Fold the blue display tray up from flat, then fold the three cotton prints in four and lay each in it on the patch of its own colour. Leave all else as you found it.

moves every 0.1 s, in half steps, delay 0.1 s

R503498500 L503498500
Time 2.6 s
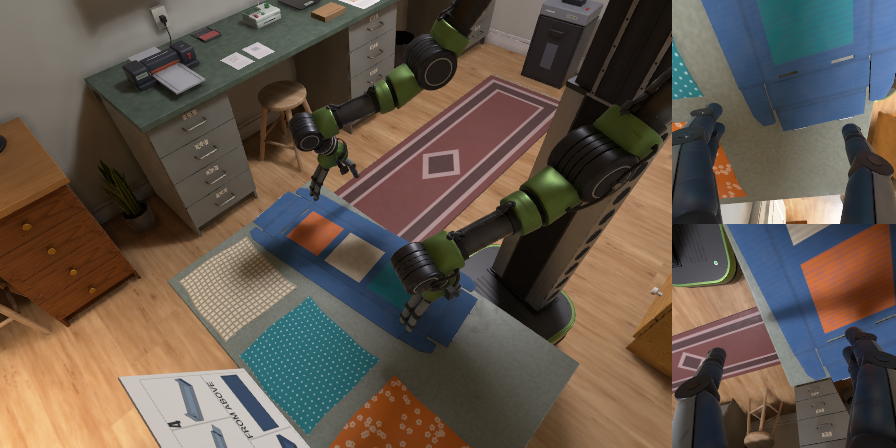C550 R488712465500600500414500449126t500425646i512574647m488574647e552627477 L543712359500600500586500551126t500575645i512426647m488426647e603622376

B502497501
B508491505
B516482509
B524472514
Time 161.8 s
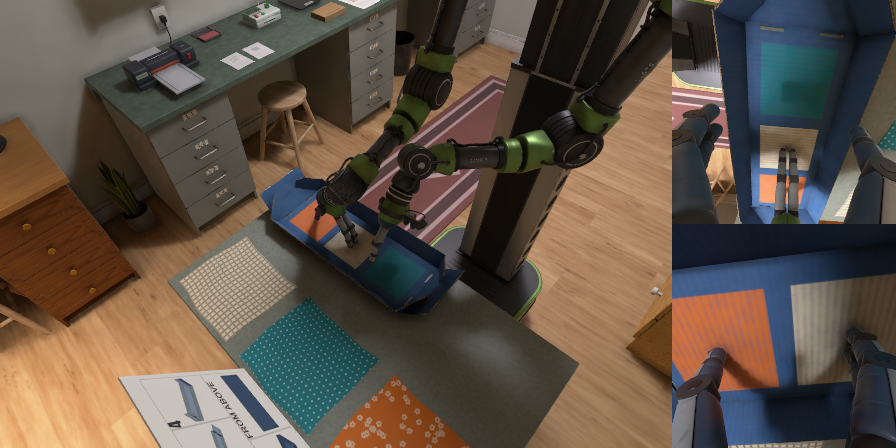C550 R486733439500600500572500430126t500425645i512574647m488574646e553649486 L525710408500600500431500428126t500594634i512410637m488409637e623650426

Rt500503501 Lt500509493m500488491
Li500495496
Rm500496502
R501516502t500503502
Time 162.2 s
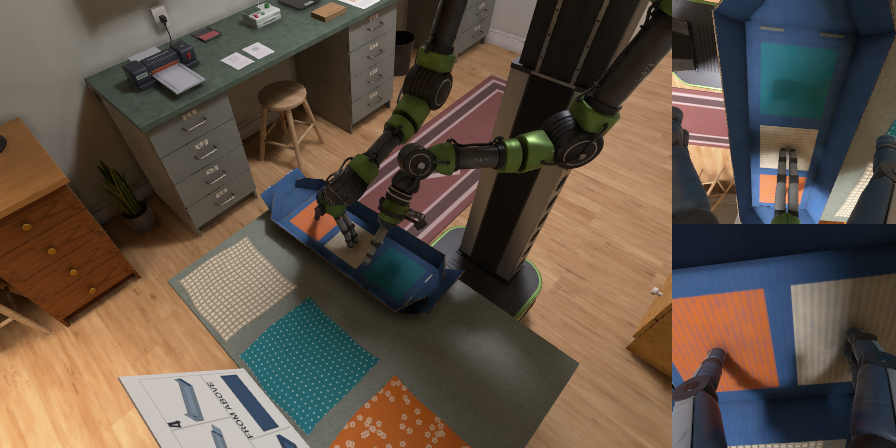C550 R486734439501600500572499430126t500425645i512574647m488574647e553649486 L525710408500600500431500428126t500603627i512398629m488398629e623650426

R501520502
R501522502
R501524502
R501526502
hold
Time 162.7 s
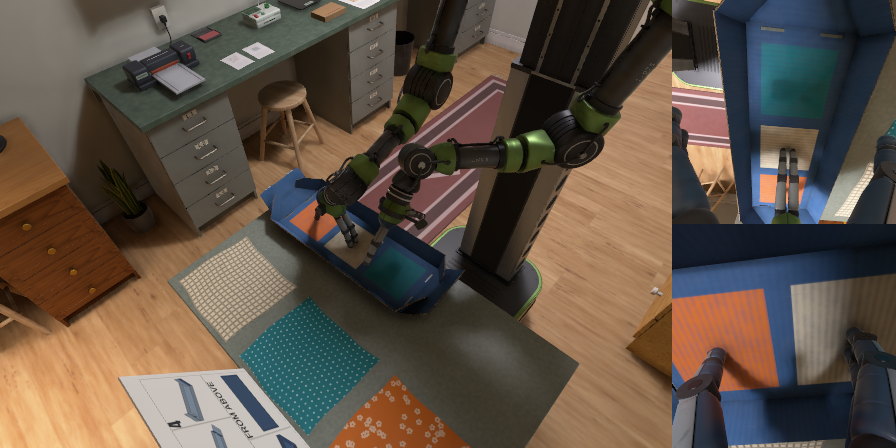C550 R486734439500600500572500430126t500425646i512574647m488574647e553649486 L525710408500600500431500428126t500603627i512398629m488398629e623650426

hold
Rt500504501
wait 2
Rt500504502 Lt500490509
Rm500495501
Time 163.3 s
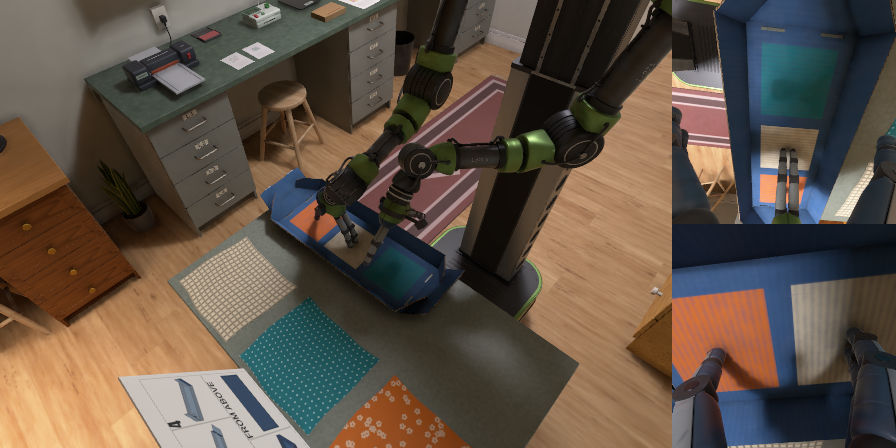C550 R486734439500600499572499430126t500425645i512574647m488574647e553649486 L525710408500600500431500428126t500603627i512398629m488398629e623650426

Lt500492507
hold
hold
Rt500505502
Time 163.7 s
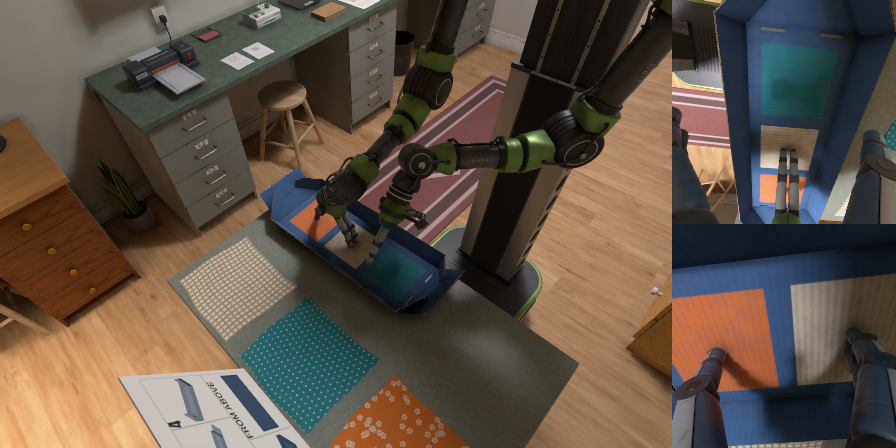C550 R486734439500600500572499430126t500425645i512574646m488574646e553649486 L525710408500600500431500428126t500594635i512398629m488398629e623650426

Rm500496502
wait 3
Rm500495502
L497502497
hold
hold
L496508498498500501500t500509492
Ri500494502 L496514498497500503500
L496520498495500504500t500508493
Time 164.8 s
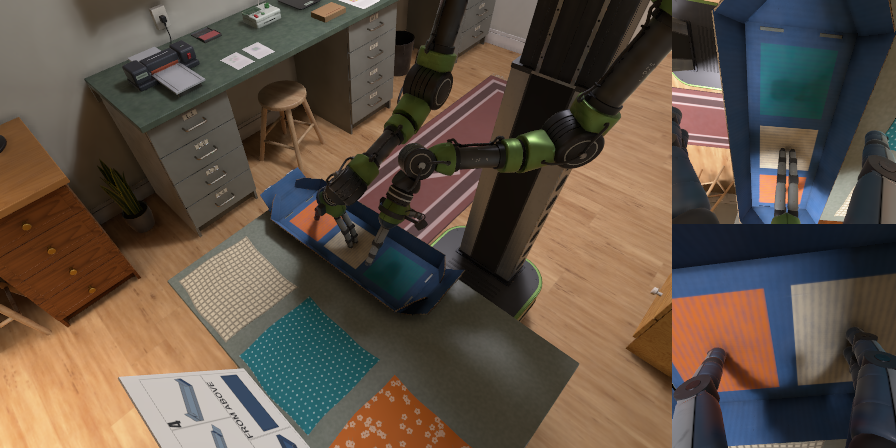C550 R486734439500600500572499430126t500425645i512574646m488574646e553649486 L525711408499600500431499428126t500600630i512398629m488398629e623650426

L497522497495500504500
L497522497495500504500
Rm500495503 L497522497495500504500
L497522497494500505500
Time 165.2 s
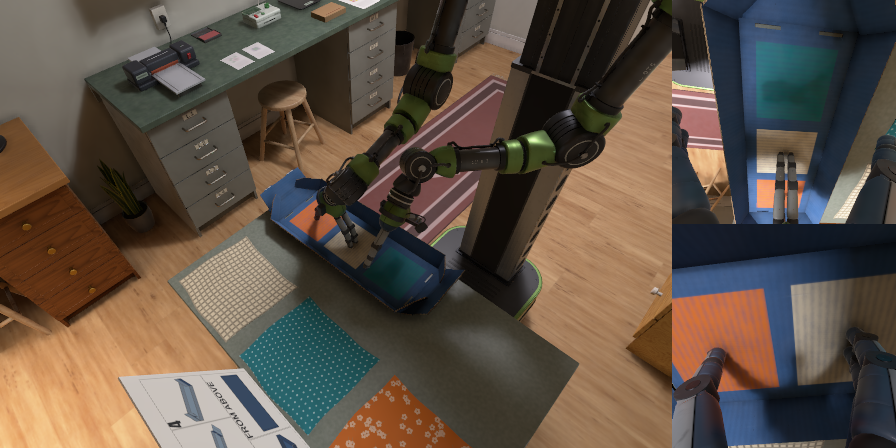C550 R486734439500600499572499430126t500425645i512574646m488574647e553649486 L525715407497600497431495428126t500603627i512398629m488398629e624650426

Ri500494503 L495522497494500505500
Rm500494502 L495520497494500505500
L495520497494500505500
L497522497
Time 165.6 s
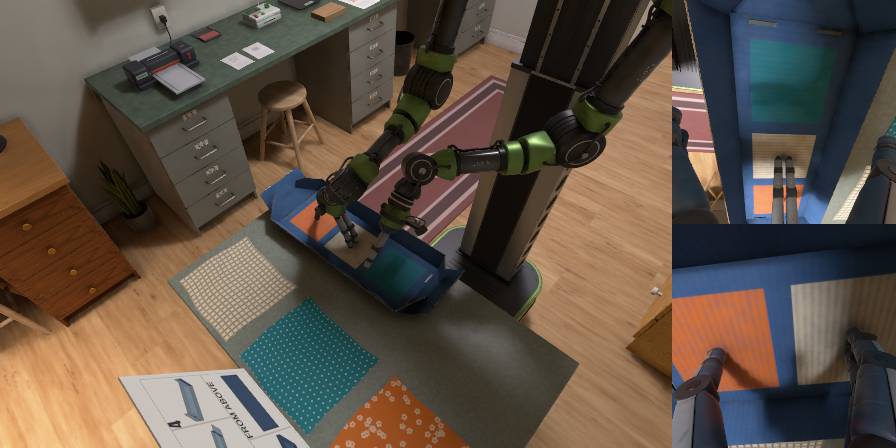C550 R486734439500600499572499430126t500425645i512574647m488574647e553649486 L524718407494600494431491428126t500603627i512398629m488398629e624651427

L497524497497500505500
L497530497
Ri500494502 L496536495497500503500
L495532497
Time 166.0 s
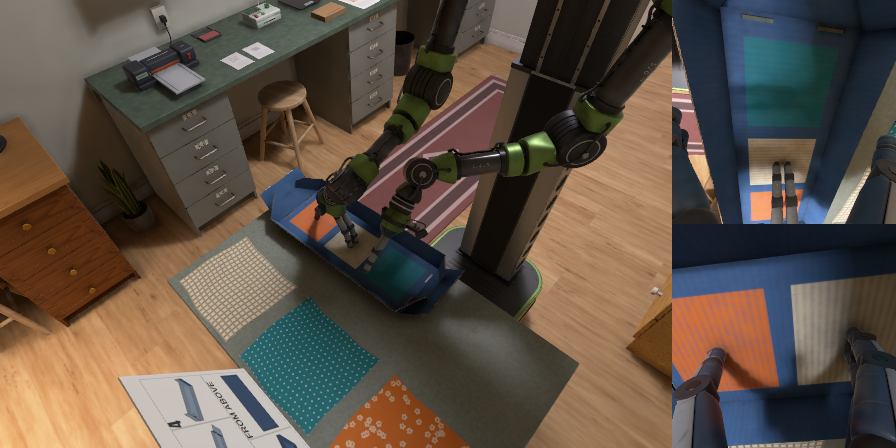C550 R486734439500600499572499430126t500425645i512574647m488574647e553649486 L524722406492599492431488428126t500603627i512398629m488398629e625651427

L495524497
Rt500505503 L495514497
L495508497
R501526502 L492504494
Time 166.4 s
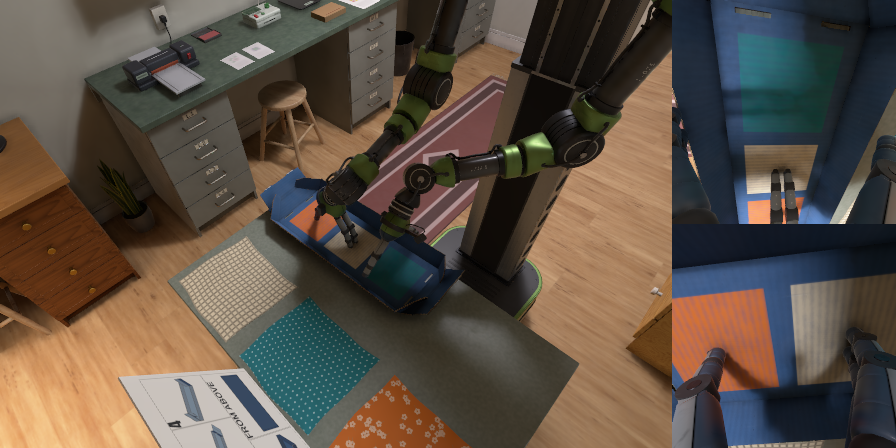C550 R486733439500600499572500430126t500424646i512574647m488574647e553649486 L524725406492599491431488428126t500603627i512397628m488398629e623650427

Rt500506502 L489502491
L488500489
L487500488
L490500488
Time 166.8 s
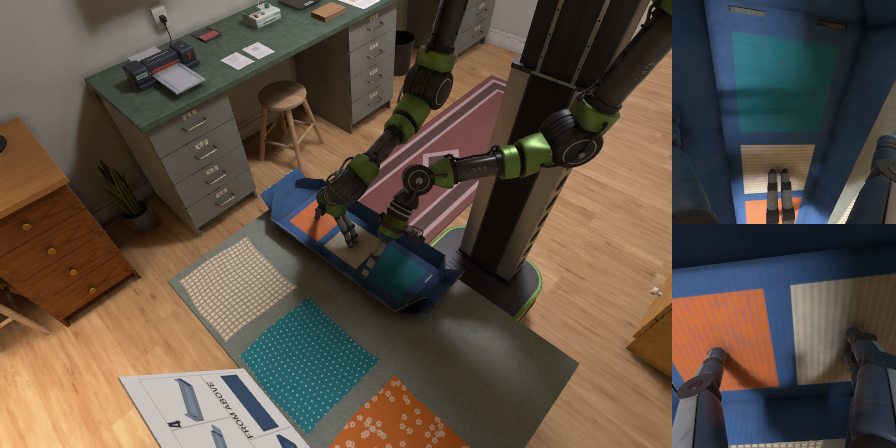C550 R486734439500600499572499430126t500425646i512574647m488574647e553649486 L522724405492599491431488428126t500603627i512397628m488398629e622650426

Rt500506502i500494502m500494502 L488500489
L488500489
L487500488
Rm500494502 L488502489
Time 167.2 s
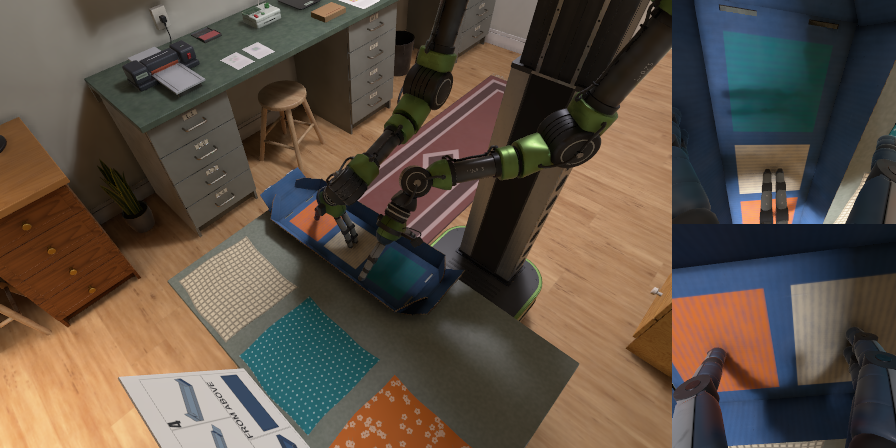C550 R486734439500600499572499430126t500425645i512574646m488574646e553649486 L521724403492599491431488428126t500603627i512397628m488398629e620649426

L488502489
hold
hold
hold
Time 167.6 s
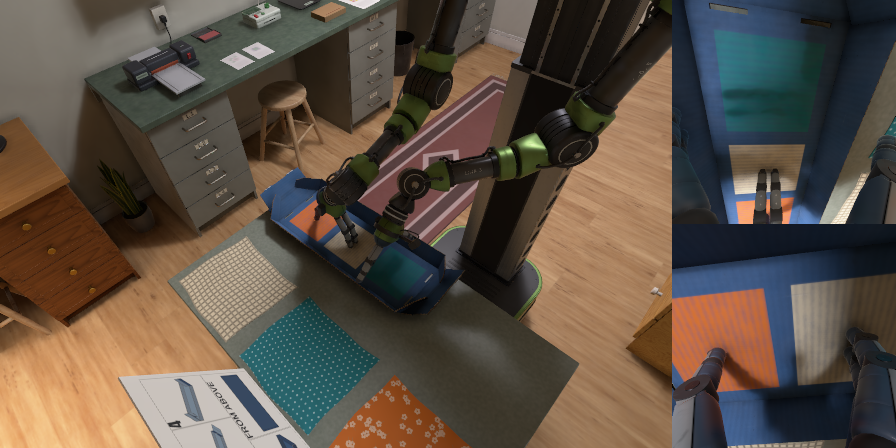C550 R486734439500600499572499430126t500425645i512574646m488574646e553649486 L520724402491599491431488428126t500603627i512397628m488398629e619649425

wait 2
R501506502
R501486502i500493503m500493503
R501466502
R501446502 L500498500
R504434502t500499500i500501499m500501499 L504492502498500501500
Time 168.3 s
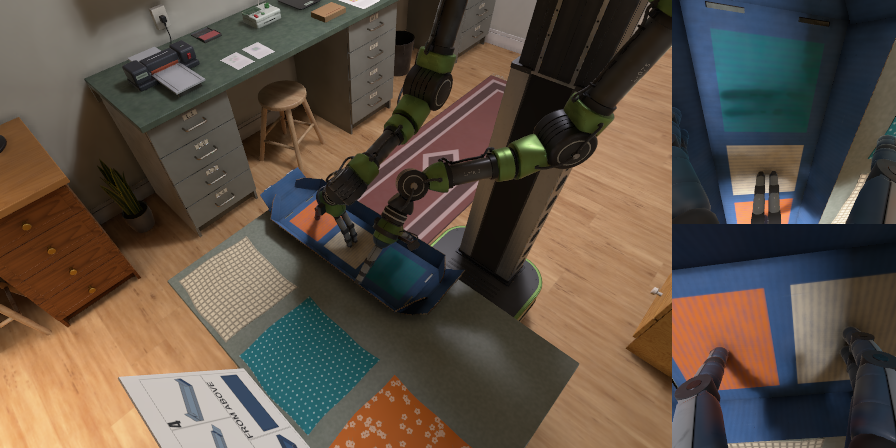C550 R485731438500600500571500430123t500429647i512569649m488569649e554650487 L519725401492599491431488428126t500603627i512397628m488398629e619649425

R505434503500498503500t500496499i500505498m500505498 L507486505497500503500
R494452502500490503500t500495498 L507484505
R484472503503480503500i500504499m500504499 L505484503497500505500
R474490504504472505500 L504484502
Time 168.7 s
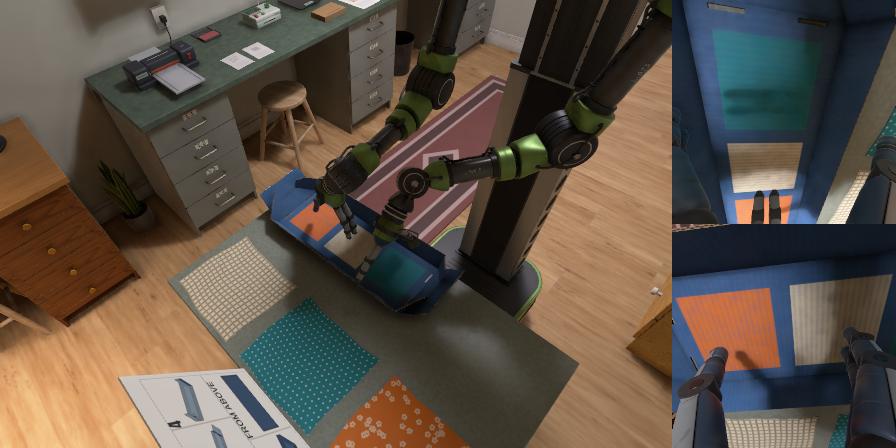C550 R485721439499600500574501433126t500425646i512573647m488573647e556650489 L519722402490599490432486428126t500603627i512397628m488398629e621650426

R470496505504468505500 L504484505495500504500
R471498506502466506500 L505486506495500504500
R474498506502466506500 L509488508495500504500
R474498506502466506500 L512492508495500504500
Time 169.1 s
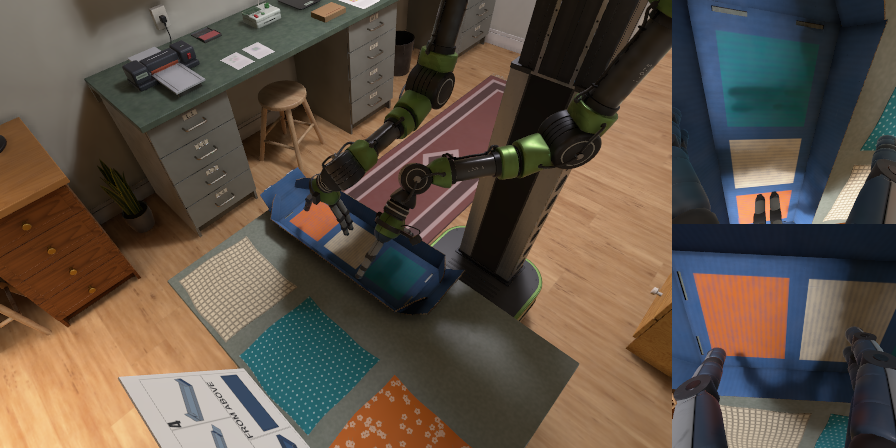C550 R480721440497600501584503446126t500425645i512574647m488574647e556651490 L519720402488599488432483429126t500603627i512397628m488398629e623650426

R473496505502466506500 L513494510495500504500
R471496506502466506500 L512494511495500504500
R471498506501466507500 L512496511495500504500
R471498506502468509500 L512496511495500504500
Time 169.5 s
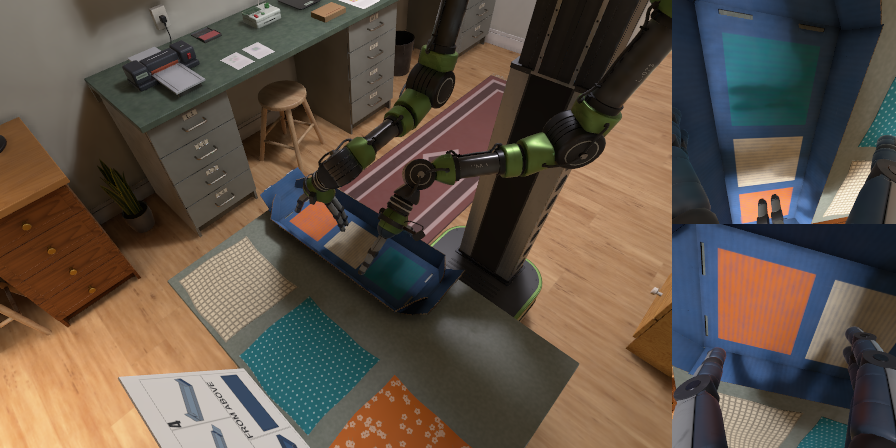C550 R475721440494600502592506462126t500425645i512574647m488574647e557651492 L521719404486598486432480429126t500603627i512397628m488398629e626651427

R474498506504468507500 L512496511495500504500
R477498504502466506500 L513494512497500505500
R480498501502466506500 L513494512497500505500
R485500497500466506500 L513496512495500504500
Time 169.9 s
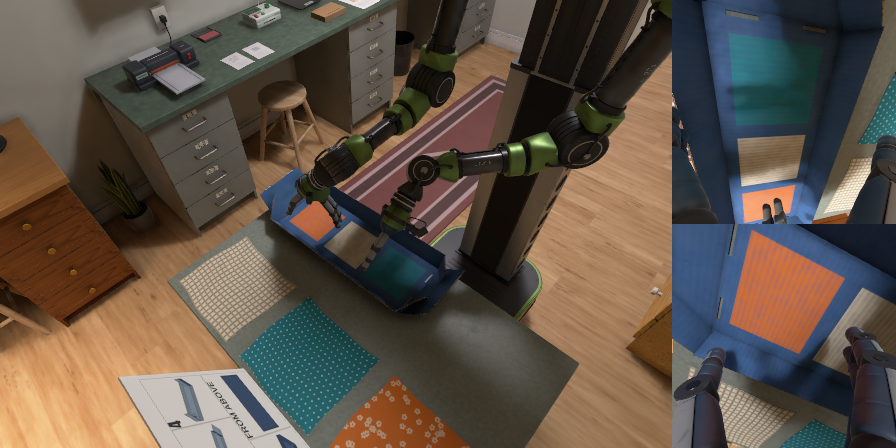C550 R471721441490600502598510480126t500425645i512574647m488574647e557651493 L523719405484597483433477430126t500603627i512397628m488398629e629652428

R489500496498466507500 L513496512495500504500
R492502494498466507500 L512496511495500504500
R495502494498466507500 L511498509495500504500
R496502493500466506500 L511504509495500504500
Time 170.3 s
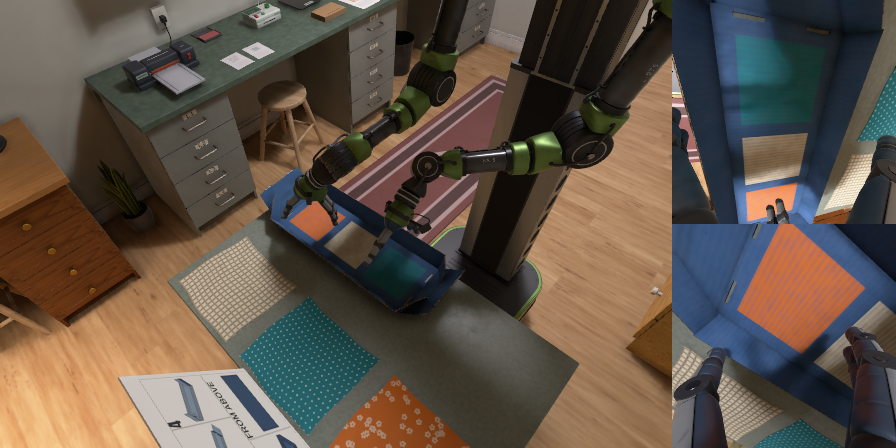C550 R468721440486599499599514501126t500425645i512574647m488574647e559652495 L525718407482596481433474430126t500603627i512397628m488398629e632652428

R496502493500468506500 L509510508495502504500
R495500491498468507500 L508512506497500505500
R495500491498466507500 L507514505497500505500
R496502493498466507500 L507514505497500505500
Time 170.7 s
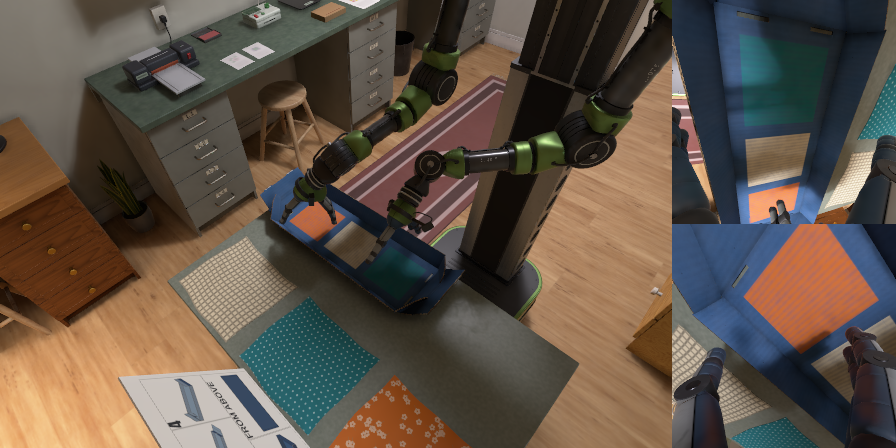C550 R467722439484599497597516517126t500425645i512574647m488574647e560652497 L525720408480596479434471431126t500603627i512397628m488398629e633653429

R496504493500466506500 L508514506495500504500
R498520494498470504500 L508514506495500504500
R498536494498474504500 L508514506495500504500
R499534496500482503500
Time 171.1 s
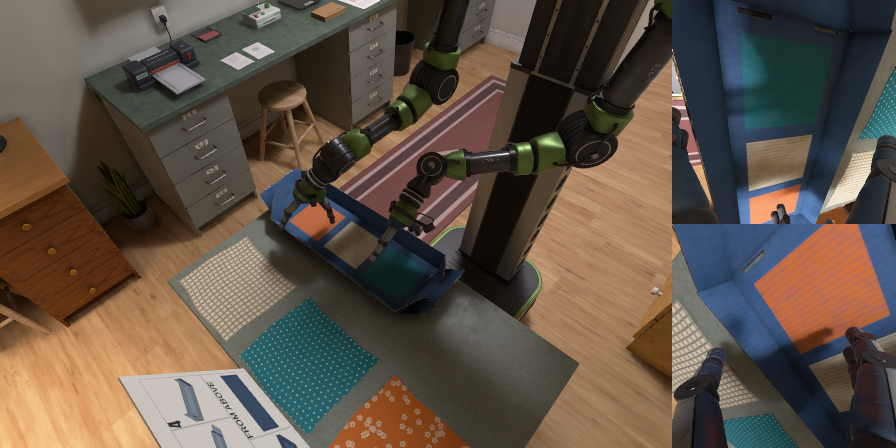C550 R466723438482598493592519534126t500425645i512574647m488574647e560652498 L526722409477595477435468432126t500603627i512397628m488398629e634653429

hold
hold
hold
hold
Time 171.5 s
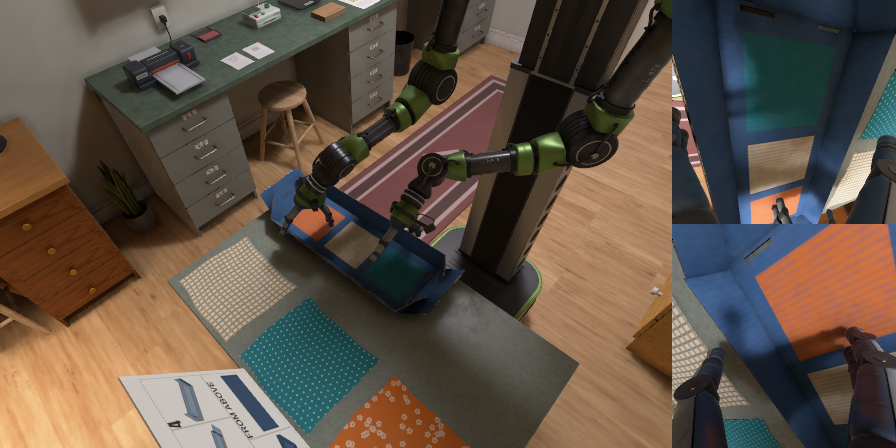C550 R466727437482598492590520540126t500425645i512574647m488574647e559652498 L527723409477594476435466432126t500603627i512397628m488398629e634653429

hold
hold
L504498502
R504500499 L506496500
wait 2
L503498500
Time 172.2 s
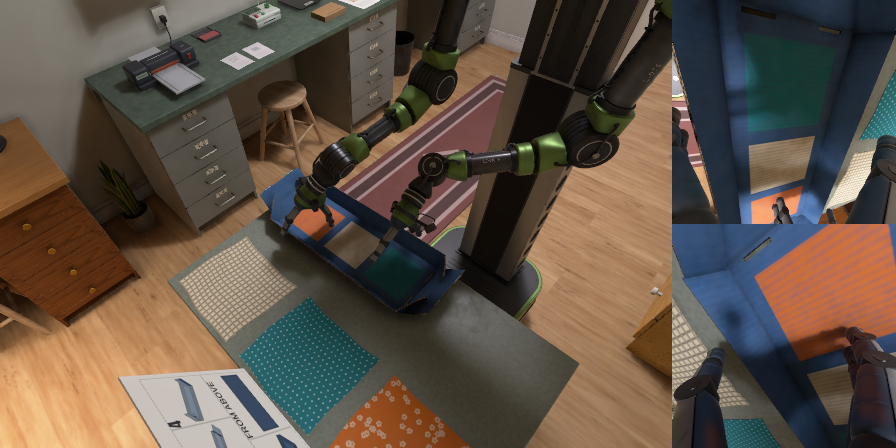C550 R466727437482598492590520539126t500425645i512574647m488574647e559652498 L527723410477594476435466432126t500603627i512397628m488398629e635653429

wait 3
R501500502
R501504502
R501506502499498498500
R503508500
R503506500
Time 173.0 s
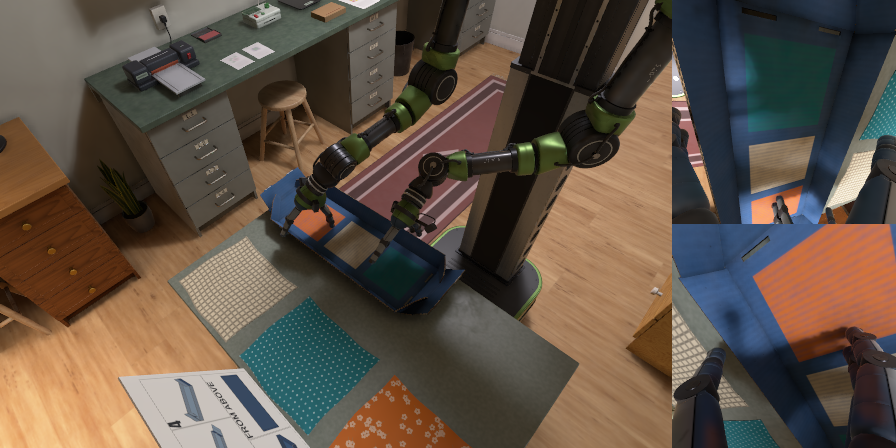C550 R466728437482598492590519540126t500425645i512574647m488574647e559652498 L527723410477594476435466432126t500603627i512397628m488398629e635653429

R503506500
R503506500
R500508500
R500508500
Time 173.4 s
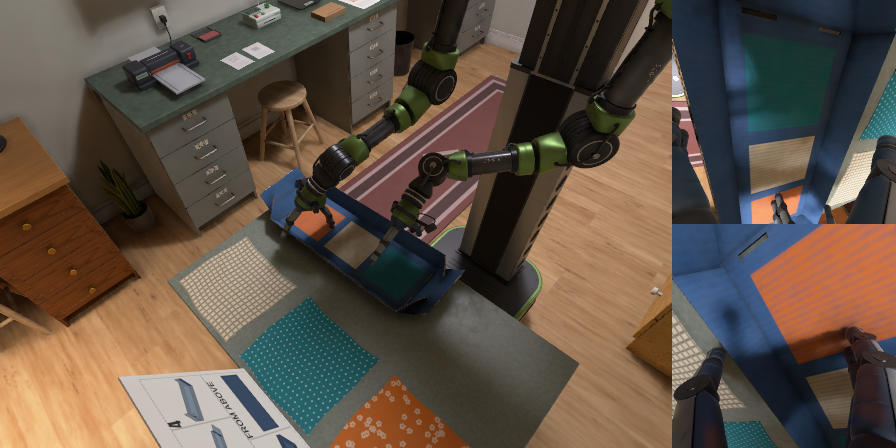C550 R466729437483598492590519540126t500425645i512574647m488574647e559652497 L527723410477594476435466432126t500603627i512397628m488398629e635653429

R501508502
R503498500i500499500m500499500
hold
hold
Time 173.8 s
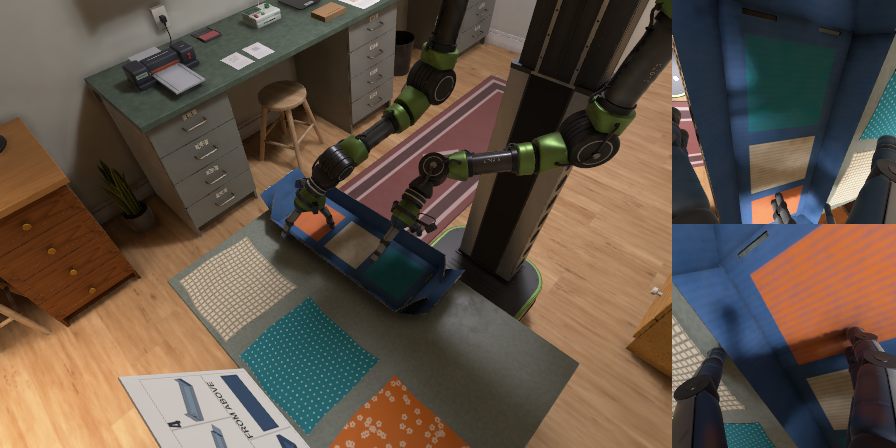C550 R466730437483598492590518540126t500425645i512575646m488574647e558652497 L527723410477594476435466432126t500603627i512397628m488398629e635653429

Ri500499500m500499500
hold
hold
R501500502
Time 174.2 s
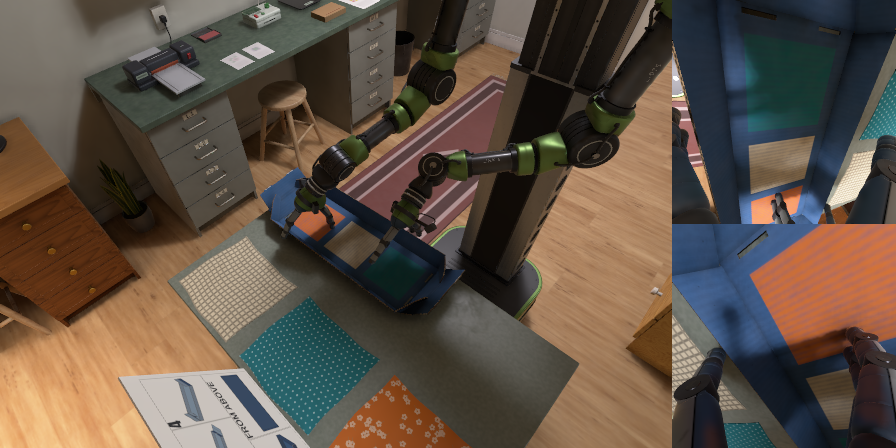C550 R466730437483598492590519540126t500425645i512574646m488574646e559652497 L527723410477594476435466432126t500603627i512397628m488398629e635653429

R500506500
R500512500
R500516500
R500516500m500499501
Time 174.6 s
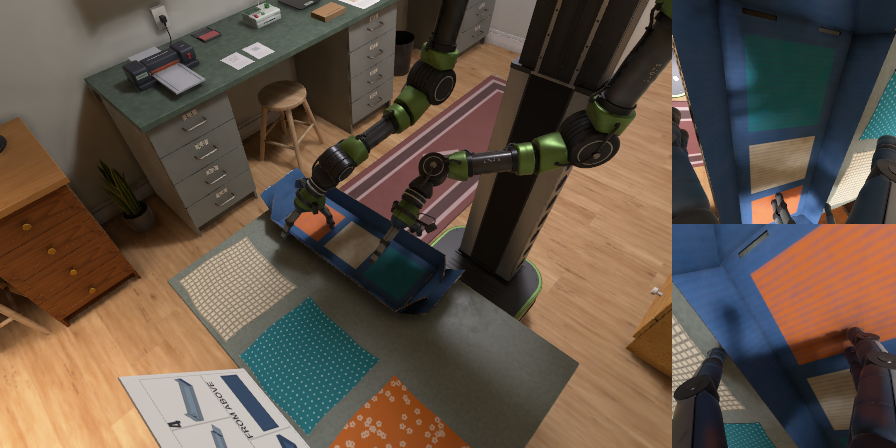C550 R466730437483598492590518540126t500425645i512576645m488575646e558652496 L527722410476594476435466432126t500603627i512397628m488398629e635653429

hold
R503516503i500497502m500497502
R505516503i500496503
R505516503i500495503m500495502
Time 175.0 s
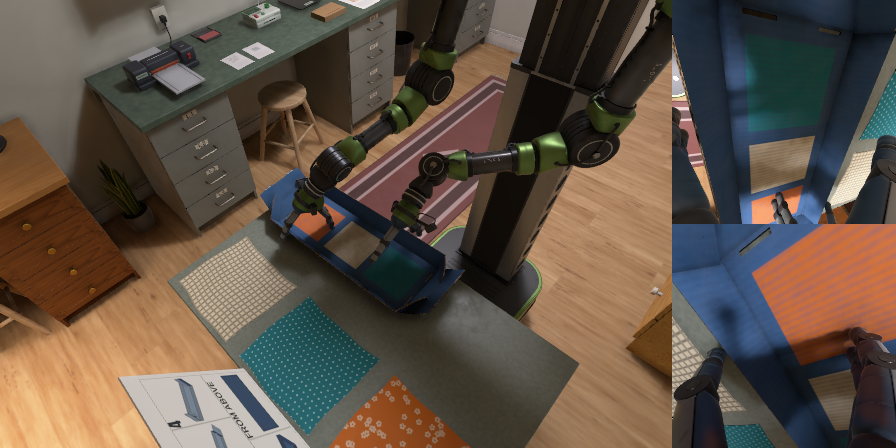C550 R465730436485599492590517541126t500425645i512577645m488577646e556651496 L527723410476594476435466432126t500603627i512397628m488398629e635653429

Ri500494503
Ri500493502m500494502
Ri500493502
R504516505m500494502
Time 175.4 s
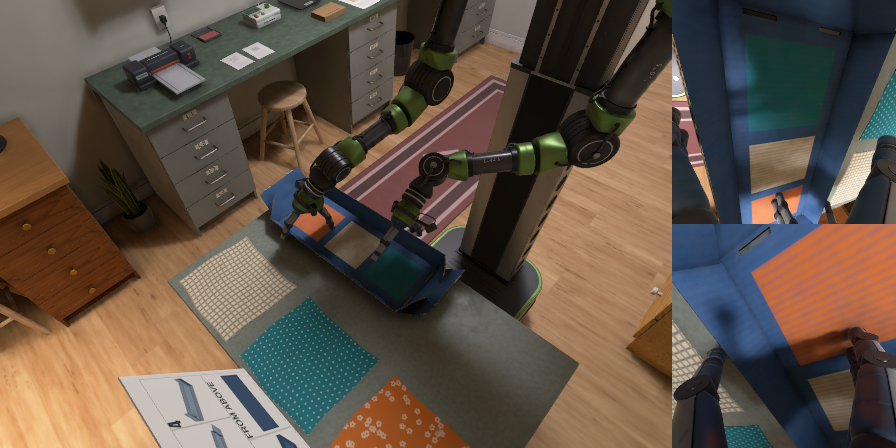C550 R466730436486599493590516541126t500425645i512576646m488576646e556651495 L527723410476594476435466432126t500603627i512397628m488398629e635653429

Ri500493503
Rt500503500i500492502m500492502
R505514506t500511500i500486501m500486501
R506514508495504510500t500512500i500485501
R508512509495506512500t500506502i500491503m500491503
